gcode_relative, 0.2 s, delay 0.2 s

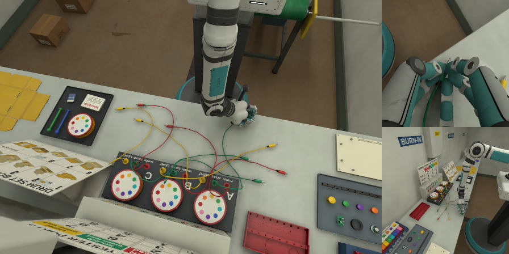R 386 229 31, -31 63 -71, 95 22 -22, 11, tips 0 -13 145, 12 -4 144, 7 9 144, -7 15 146, -14 -7 146. Base. Camera 808 116 819, -37 -15 -92, -24 97 -6

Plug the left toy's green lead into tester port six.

G91 G1 X0.3 Y0.6 Z4.2 A0.0 B0.0 C0.0 S15.8
M100 (middle) 0.5 1.0 -0.1
M100 (ring) -0.7 -1.0 0.3
M100 (little) 0.0 1.1 0.2
